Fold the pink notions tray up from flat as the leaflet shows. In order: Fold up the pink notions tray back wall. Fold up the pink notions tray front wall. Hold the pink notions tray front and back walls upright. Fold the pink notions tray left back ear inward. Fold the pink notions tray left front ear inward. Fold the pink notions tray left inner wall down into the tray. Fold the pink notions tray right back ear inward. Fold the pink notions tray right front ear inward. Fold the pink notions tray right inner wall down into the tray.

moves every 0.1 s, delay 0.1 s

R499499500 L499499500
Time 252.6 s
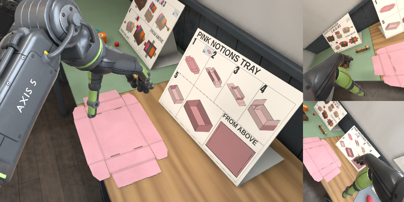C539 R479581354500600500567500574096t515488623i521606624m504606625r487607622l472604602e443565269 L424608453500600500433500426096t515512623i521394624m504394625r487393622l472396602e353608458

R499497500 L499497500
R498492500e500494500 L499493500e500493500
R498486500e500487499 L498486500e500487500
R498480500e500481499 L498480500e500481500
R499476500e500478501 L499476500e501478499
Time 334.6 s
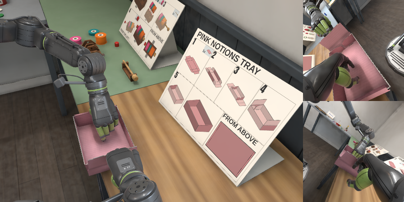C539 R473645356485591539467458584024t515520624i515574625m506544574r490540566l479539559e439607268 L457657402495599513464486592018t515474624i514427625m506456574r490460566l479461560e393599463

R491493524i500499500 Li497481501
R491498523 Li497482500
R492502521498500499500 Li497482500
R492505520496500499500i500504500e506501509 Li498483500
R494509517493500498500i499506501e507499509
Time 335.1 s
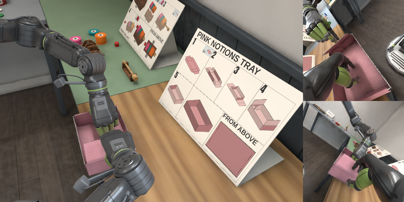C539 R468644368486592537466460585021t515520624i516569625m506544574r490540566l479539559e441609272 L457657402495599513464486592016t515474624i514429626m506457574r490460566l479461560e393599463

R495513513490500496500i499506501e508498510 Li498483501
R498513508486500494500 Li498484501
R500512504483500493500
R501510501481500492500 Li498485501
R501509499480500492500 Li498486501
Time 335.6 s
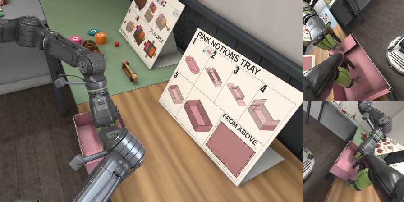C539 R467650372495599514464485592025t515520624i515576626m506544574r490540566l479539559e446607278 L457657402495599513464486592016t515474625i515429626m506457574r490460566l479461560e393599463

R501506498483500493500i500499500
R501504499486500495500 Li498487501
R501502499492501497500 Li498488501
Ri500498499
Ri500497499 Li498489501
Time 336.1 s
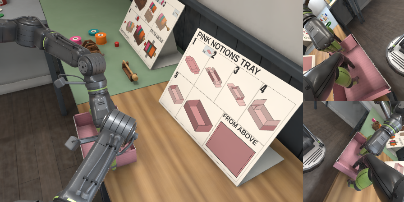C539 R468653370504599490464511593025t515520624i515576626m506544574r490540566l479539559e451604285 L457657402495599513464486592016t515474625i515430626m506457574r490460566l479461560e393600463

hold
R501500500499499500500t500504500i500499500 Li498490501
R500503499496499499500i500500501
R500505499494500498500t500504500
R500504500495500498500t500504500 Li499491501
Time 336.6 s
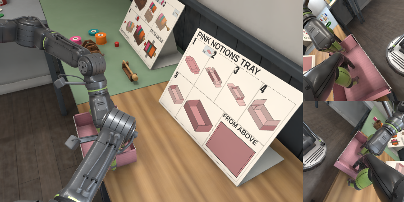C539 R468653370505599487464514592022t515523624i515577626m506544574r490540566l479539559e452604285 L457657401495599513464486592016t515474625i514430626m506457574r490460566l479461560e393600463

R500502501
Rt499503500i500499499 Li499491501
Rt499503500 Li499491501
Rt500503500 Li499492501
Rt500503500i500499500
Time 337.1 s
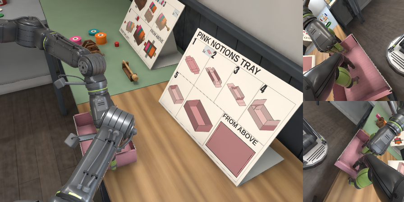C539 R468654370507598484464517592018t515528624i515577625m506544574r490540566l479539559e452604287 L457657401495599513464486592016t515474625i515431625m506457574r490460566l479461560e393600462

Rt500503500i501500500
Rt500503500i501500500
Ri500500501 Li499493502
Rt501504498i501492499m500500499r500500499
Ri500492499m500500498r500500498l500500499
Rt500504499i500491499l500500498
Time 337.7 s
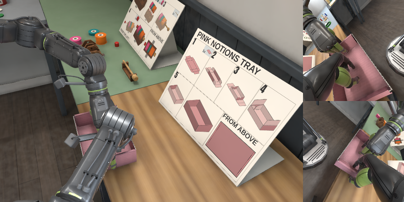C539 R468654370507598484464517592013t515533624i515577626m506544574r490540566l479539559e452604287 L458657401495599513464486592015t515474625i515432626m506457574r490460566l479461560e393600462

R500499501t500502500m500500498r500501498
hold
R500498500t500502500i500495499 Li499493501
Rt500502500i501495499
R500498500t500502500
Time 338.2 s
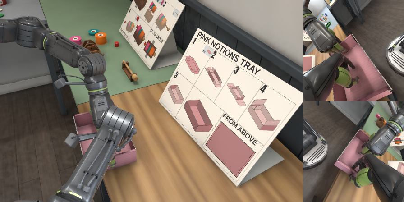C539 R468654370507598484464517591007t516536623i515572625m506544571r490541564l478539557e452604287 L458657401495599513464486592015t515474625i515432626m506457574r490460566l479461560e393600462

Rt500502500i501495500
R500498500 Li499494501
Rt500502499i500495499
Rt500503499i500494499
R499499501t500504499i500494499
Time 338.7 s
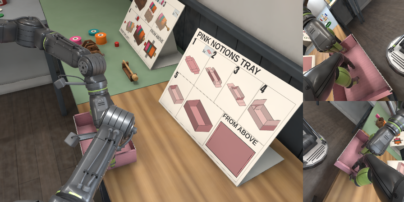C539 R468654370507598484464517592004t516538623i516570625m506544571r490541564l478539557e452603287 L458657401495599513464486592015t515474625i515432626m506457574r490460566l479461560e393600462

Rt500504499i500494499m500500499r500500499l501500499
R499498501t500505499i500493499
Rt501507498i501492498
Rt501509497i501491498m500500499r500500499
R500498501t501510497i501490498
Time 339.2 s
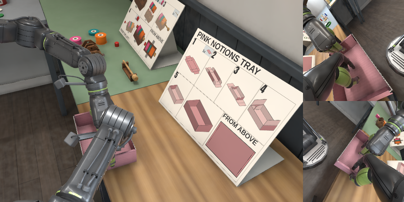C539 R468653370507598484464518592001t515539623i515567625m506544570r490541563l479539557e453603287 L458657401495599513464486592015t515474625i515432625m506457574r490460566l479461560e394600462

Rt501511496i501490497l500500499
Rt501512496i501488497r500500499 Li499494501
R499498501t501514495i502487496m500500499
Rt501515494i502486496l500501499
Rt501516494i502485496
R499497501t502517493i502484495r499501499
Rt502518493i503483495m500500499
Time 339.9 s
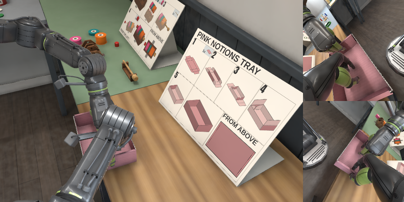C539 R468653370507598484464517592000t515540623i515566625m506544568r490541561l479540555e453603287 L458657401495599513464486592015t515474625i515432625m506457574r490460566l479461560e394600462

Rt502520492i503482494
R499497501t502520491i503481493r500500499
R499496501t502522490i502480493l500500499
Rt503523489i503479492m500500499
hold
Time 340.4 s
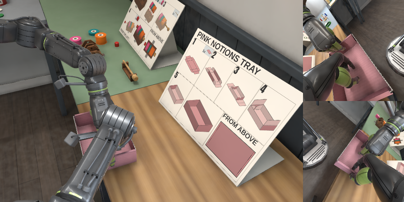C539 R468653370507598484464517592000t516541623i515565624m506544568r490541560l478541554e453603287 L458657401495599513464486592015t515474625i515432625m506457574r490460566l479461560e394600462

R499496501t503525488i504478492r500501499
Rt503526487i503478491
hold
Rt503526487i502480492m500501499r500500499l501500499
R499496502t503527485i503479491
Rt504529485i504478491
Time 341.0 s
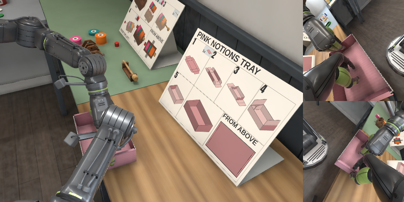C539 R468653369507598484464518592000t515544623i516560623m506544566r490542559l479540553e453603287 L458657401495599513464486592015t515474625i515433625m506457574r490460566l479461560e393600462

R499496502t505529484i505476489m500500499
R499495502t505530483i505475488r500501499l500501499
Rt505531482i505474488 Li499492502
Rt505532481i505473487
Rt506533480i506472486 Li498491503
hold
R498495501t506535478i506470484m500500499r500500499
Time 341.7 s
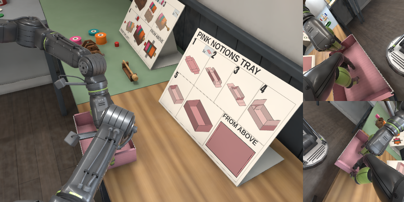C539 R468653369507598484464518592000t515544623i516560624m506544565r490543558l478541552e453603287 L458657401495599513464486592014t515474625i515434626m506457574r490460566l479461560e393600462

hold
R499494501t506537476i506469483l500500499 Li499489501
hold
Rt507538475i507467482m500501499 Li499488500
hold
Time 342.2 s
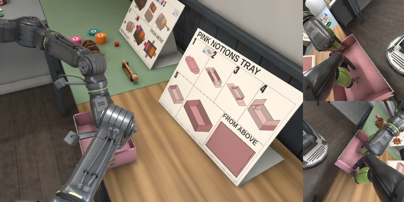C539 R468652369507598484464517592000t515545623i516560624m506544564r490542557l478541551e453603287 L458657401495599513464486592014t515474625i515434626m506456574r490460566l479461560e393599462

R499495501 Li498488501
hold
R499495501 Li498488502
hold
Rt507538474i507466481r500501499
Li498487502
Rt506535477i506469483m500500499
R500500500501500500500t505529484i504475489l500501499
R500505500502500501500t504521489i503483493r499500499
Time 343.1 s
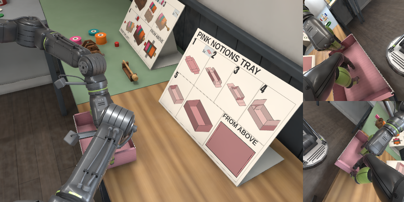C539 R468652369507598484464517592000t515545623i516560624m506545563r490543556l478541551e453603286 L458657401495599513464486592014t515474625i515433625m506456574r490460566l479461560e393599462

R500506499503500501500t503517493i501488496 L495512504i498487502
R499508498503500501500t501514494i499491497 L496510503
R500511497503500502500t501512495i500493498 L498500499
R500513497503500502500t502510496i500495499 L501488495
R500512498502500502500t502509496i501496499 L502469496e508481501
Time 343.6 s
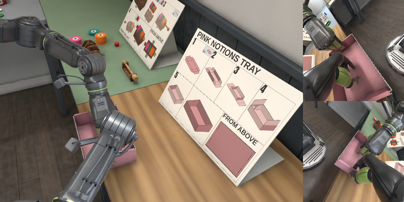C539 R468654369505599490463511592000t516544623i516561624m506545562r489543555l478542550e451604284 L457657401494599514464485592016t515474624i514430626m506456574r490460566l479461560e394599462

R499509498501500501500t501508497 L499453504i501505500
R498505498t500507497i500496499 L490449519i502511499
R498503499i500497499 L482452533500499500500
R503502501 L471459541495494498500i501507499
R510501504t500506498 L461467543490489496500i500503499
